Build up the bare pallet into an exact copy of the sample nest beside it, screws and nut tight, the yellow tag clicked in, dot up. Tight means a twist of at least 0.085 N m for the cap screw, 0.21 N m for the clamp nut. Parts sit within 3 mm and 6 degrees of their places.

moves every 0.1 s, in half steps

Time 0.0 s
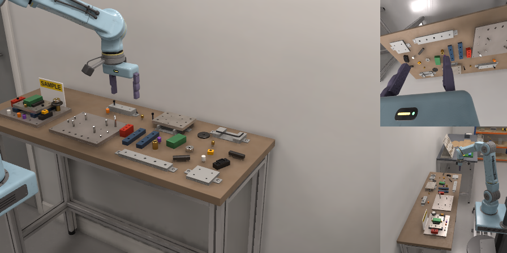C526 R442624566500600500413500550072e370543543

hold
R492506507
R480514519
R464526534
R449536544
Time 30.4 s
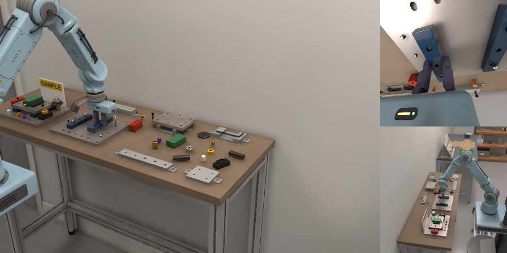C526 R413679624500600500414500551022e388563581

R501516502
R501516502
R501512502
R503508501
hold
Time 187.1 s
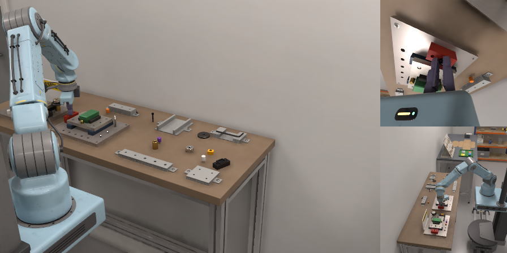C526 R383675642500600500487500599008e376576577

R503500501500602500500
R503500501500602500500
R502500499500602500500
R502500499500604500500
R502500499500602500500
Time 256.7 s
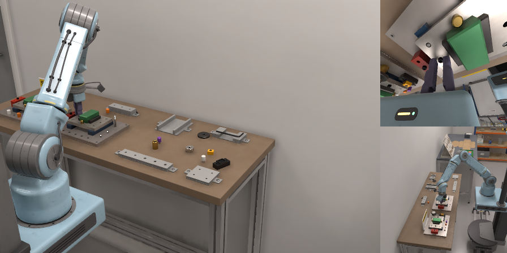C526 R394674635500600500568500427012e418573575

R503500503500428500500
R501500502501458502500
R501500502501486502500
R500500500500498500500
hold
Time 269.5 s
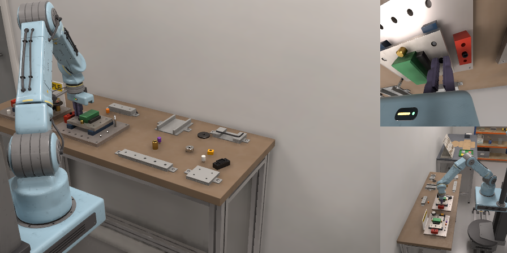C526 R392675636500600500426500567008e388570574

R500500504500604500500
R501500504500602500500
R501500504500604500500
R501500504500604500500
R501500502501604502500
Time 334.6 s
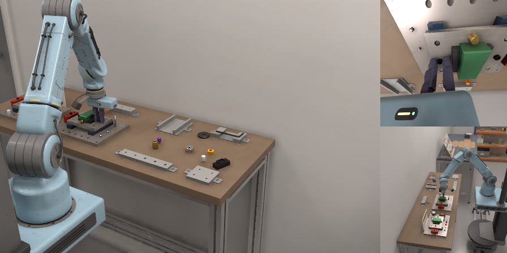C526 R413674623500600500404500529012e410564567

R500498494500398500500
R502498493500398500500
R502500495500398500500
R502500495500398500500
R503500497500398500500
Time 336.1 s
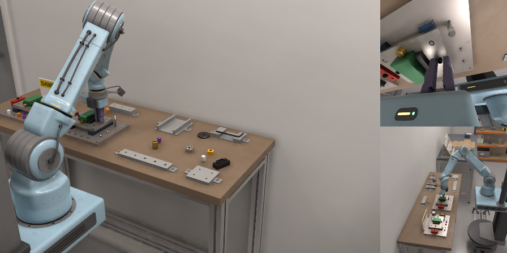C526 R416674621500600500578500437012e439570563

hold
R500500500
hold
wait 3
R498500501
R496502501500500500488
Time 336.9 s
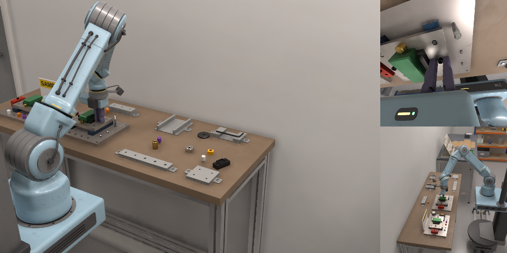C526 R416674621500600501585501447012e439570563

hold
hold
hold
hold
hold
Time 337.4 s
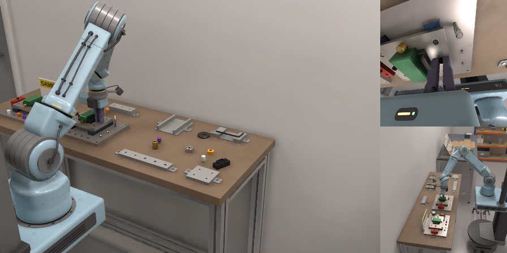C526 R416674622500600501585501447008e439570564

hold
hold
R500502500500504500500
R499502498500530500500
R499500498500560500500
R497502497499582498500
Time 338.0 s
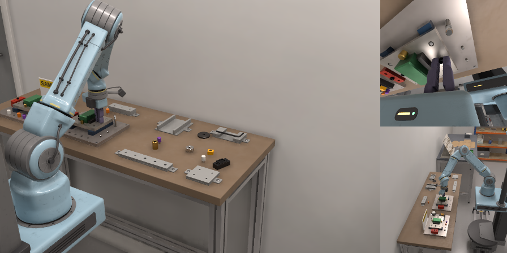C526 R416674621500600501564500423008e437569564

R497502497500596500500
R497502497500600500500
R495502498500604500500
R495502498498602501500
R495502498498604501500
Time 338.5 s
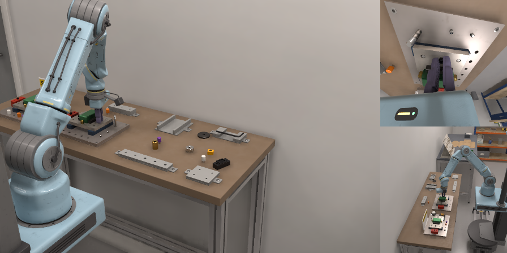C526 R415674621500600501474500403008e428566565

R496502500497602499500
R496502500497602499500
R496502500500604500500
R496502500500604500500
R496502501498602501500
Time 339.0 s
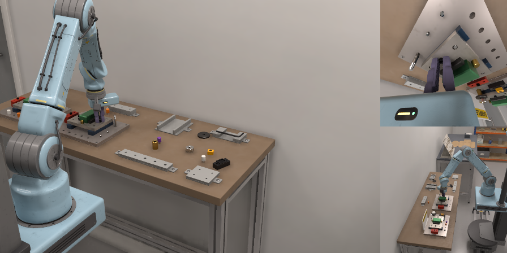C526 R414675622500600501409501458008e417564566

R496502501498602501500
R496500501498602501500
R498500501498602501500
R498500501498602501500
R498500501498602501500
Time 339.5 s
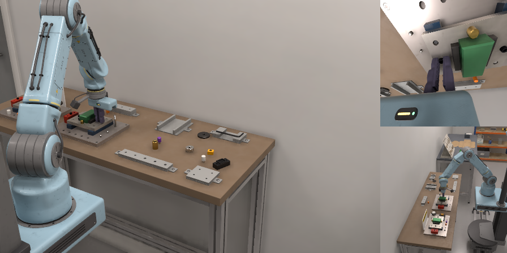C526 R415675623500600500420500560008e408564568

R498500501500602500500
R498500501501602502500
R500500500499602503500
R500500500499604503500
R500500500500602500500e470506505
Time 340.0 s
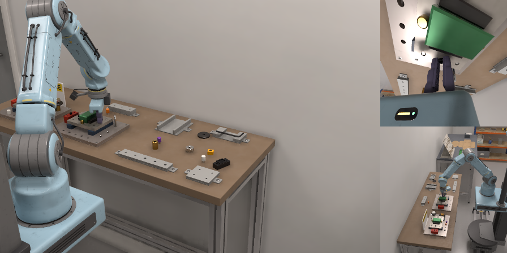C526 R415675623500600500495500600008e398565569

R500500500500602500500
R502500499501602502500
R501500497501604502500
R501500497500604500500
R501500497500602500500
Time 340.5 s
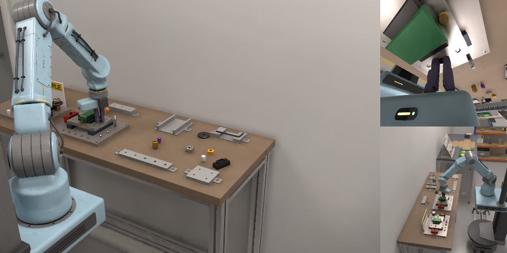C526 R416675623500600500585500552008e388567571

R501500497500600500500
R499500496500600500500
R499500496502590499500
R499498498502572499500
R499498498500542500500
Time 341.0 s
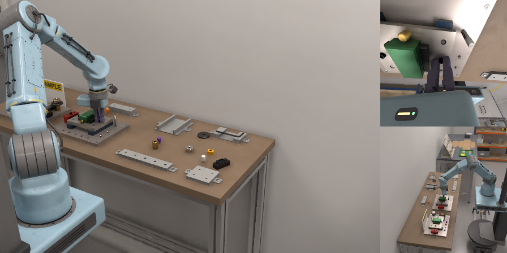C526 R416675622500600500597500475008e377571573

hold
hold
hold
hold
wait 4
R502496499500500500514
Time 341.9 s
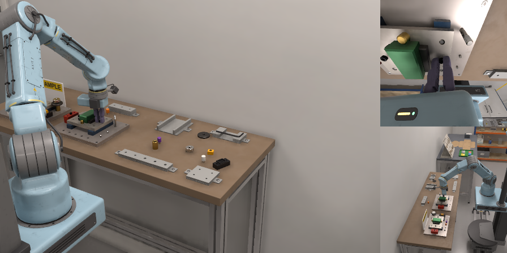C526 R416675622500600500596500473008e376572573

R502494499500500500504
hold
R497500499500494500500
R500502500500470500500
R503500501500442500500
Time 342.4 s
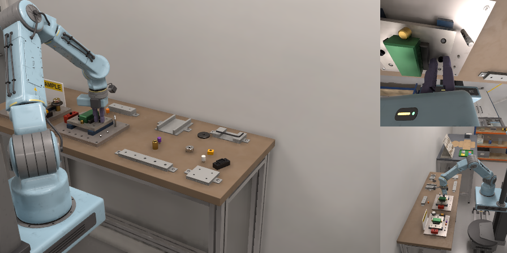C526 R417674622500600500599500488012e377571572

R502500506500418500500
R500500506500404500500
R498500505500398500500
R495500504500398500500
R495500504498396501500
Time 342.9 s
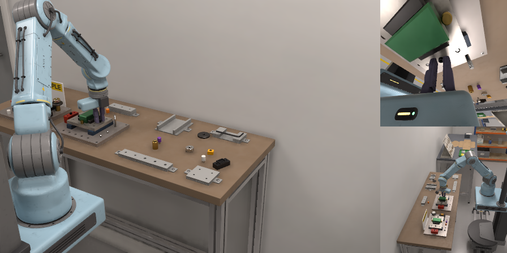C526 R416674623500600501576499565012e388567571

R495500504498398501500
R493500505500398500500
R494500502500398500500
R496500500500398500500
R496500500500398500500
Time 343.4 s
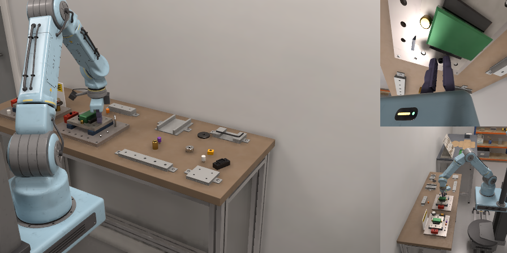C526 R415674624500600500480500598012e399564569

R493500498500398500500
R495498498500398500500
R496498495500398500500
R496500495500396500500
R498502494500398500500
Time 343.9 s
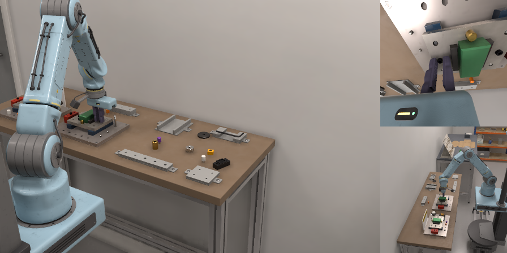C526 R413674623500600500408500538012e408563567

R500500494500398500500
R500500494500398500500
R500500494500398500500
R500502494500398500500
R502500495500398500500
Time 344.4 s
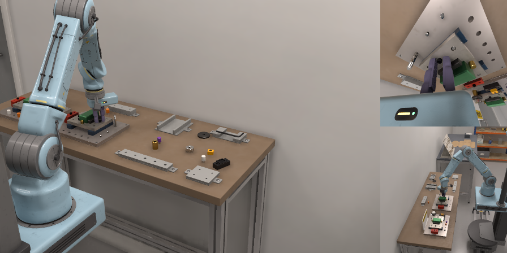C526 R414674621500600500412500453012e418564566

R503500497500398500500
R505500496500398500500
R506500498500398500500
R506500498500398500500
R506500500500398500500
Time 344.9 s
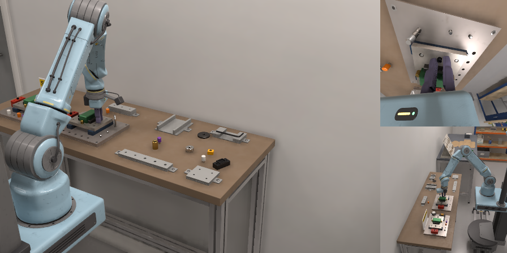C526 R415674620501600500489500401012e428566564

R506500500500398500500
R506500500500398500500
R505500502500400500500
R503500503498410501500
R504502505498428501500
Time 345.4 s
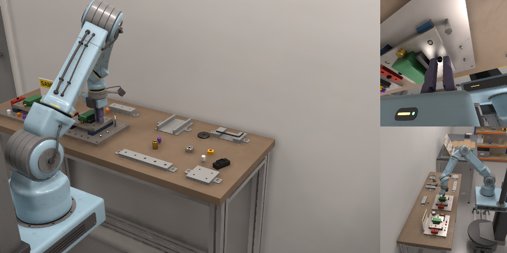C526 R416674621500600500573500432012e437569563

R503500503500458500500
hold
R498500501501498502500
hold
hold
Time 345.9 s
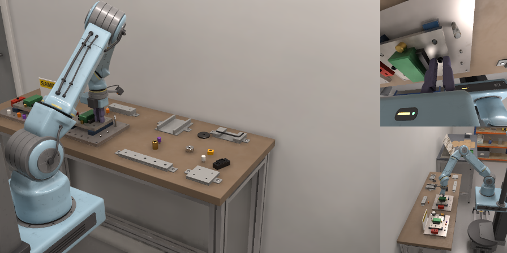C526 R416674621500600500585500447012e439570563

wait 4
R500502500
hold
hold
hold
R500502500
R498504501500500500488
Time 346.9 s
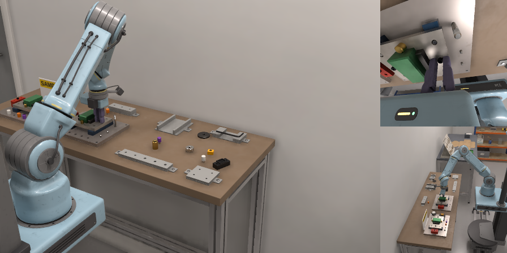C526 R416675621500600500585501447012e440570563

hold
hold
hold
hold
hold
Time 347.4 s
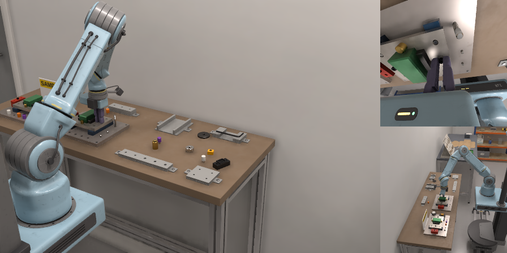C526 R416675621500600501585501447008e439571564

hold
hold
R502500499500506500500
R499500498500530500500
R499500498499558498500
R499500496499582498500
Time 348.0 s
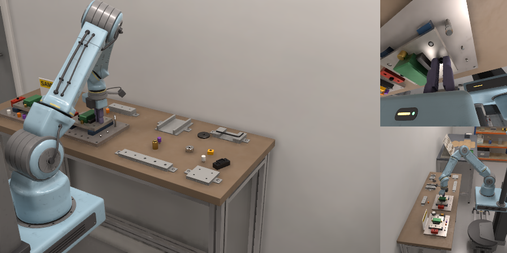C526 R416675621500600500565500424008e437570564

R497500497500598500500
R497500499500602500500
R497500499500602500500
R496500500500604500500
R496500500499604498500
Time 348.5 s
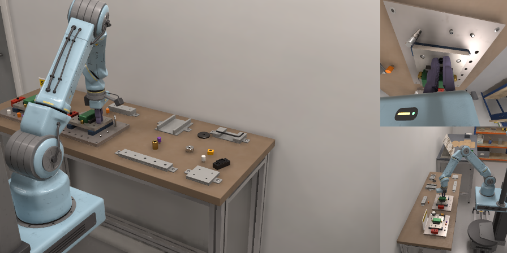C526 R415675621500600501474500403008e428566565

R496500500499602498500
R497500499498602501500
R498500501498602501500
R498500501498602501500
R499500503497602499500
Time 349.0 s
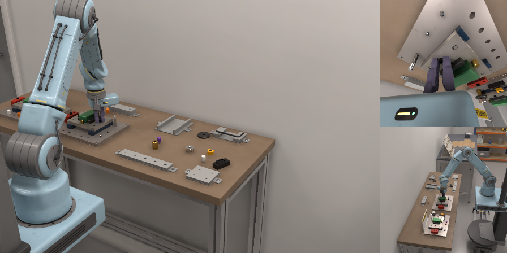C526 R414675622500600500405500467008e418564566

R499500503497604499500
R499500503500602500500
R501500502500602500500
R501500502500602500500
R501500502498602501500
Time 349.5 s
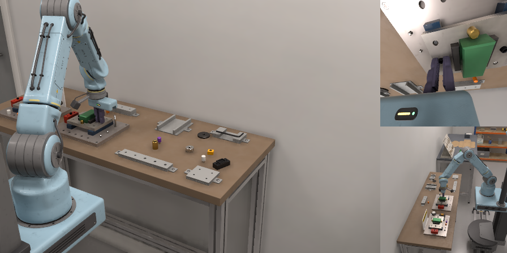C526 R415675623500600500420500560008e408564568

R501500502498604501500
R500500500500602500500
R500500500500602500500e470502505
R502500499498602501500
R502500499498602501500
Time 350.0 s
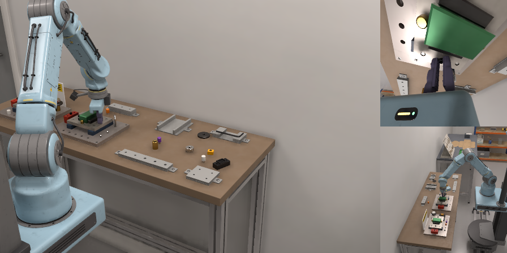C526 R416675623500600500505500600008e399565570

R502500499500602500500
R502500499500602500500
R502500499500602500500
R501500497500602500500
R501500497500602500500
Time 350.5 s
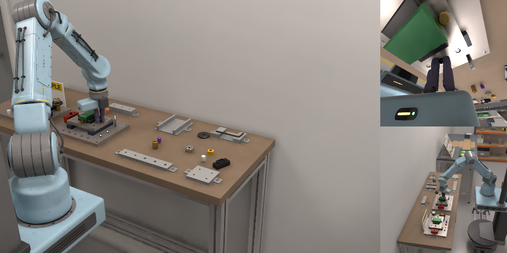C526 R416675623500600500585500552008e388567571

R501500497500604500500
R501498497502600499500
R499498498502588499500
R499498498502572499500
R500498500500542500500
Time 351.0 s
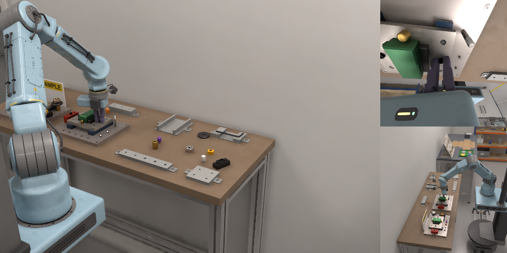C526 R416675622500600500597500475008e377571573

R501498502500514500500
hold
hold
hold
R503498501502498499515
R503498501502498499504
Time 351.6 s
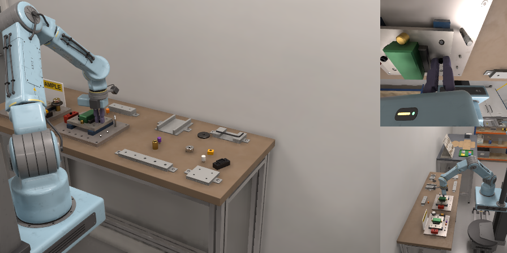C526 R416675622500600500596500472012e376572573

R502498499
R497500499498494501500
R502500499498470501500
R503500503500440500500
R501500504500416500500
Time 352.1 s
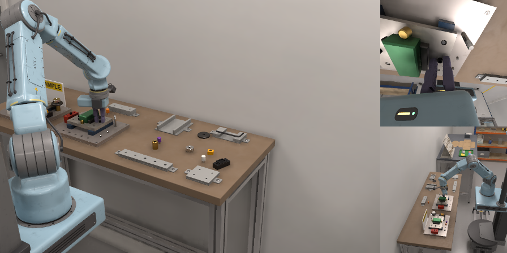C526 R417675622500600500600500495012e379570573

R500500504500404500500
R500500504500400500500
R498500505500398500500
R496500506500398500500
R496500506500396500500
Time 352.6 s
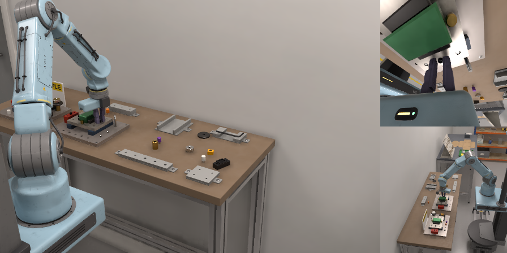C526 R416675623500600500563500578012e390566571

R495500504500396500500
R494500500500398500500
R496498500500400500500
R495500498498398501500
R493500498498398501500
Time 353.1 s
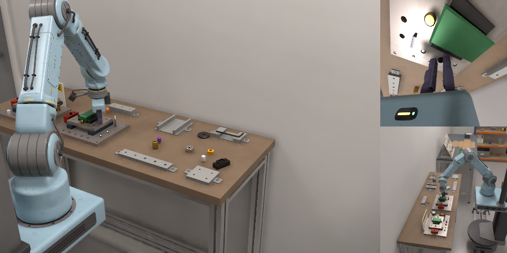C526 R415674624500600500480500598012e401564569

R492500497500398500500
R496500495500400500500
R496500495500398500500
R498500494500398500500
R497500493500396500500
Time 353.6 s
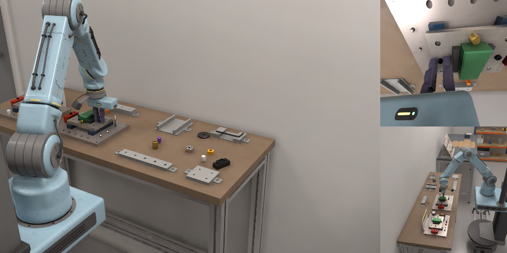C526 R414675622500600499404500529012e410563567

R498500494500398500500
R500500496500398500500
R502500495500398500500
R504500494500398500500
R502500495500400500500
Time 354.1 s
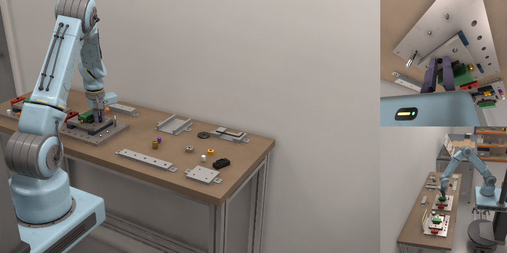C526 R414674621501600500423500436012e420564566

R505500496500400500500
R506502498501398502500
R506502498501398502500
R506500500500398500500
R506500500500398500500
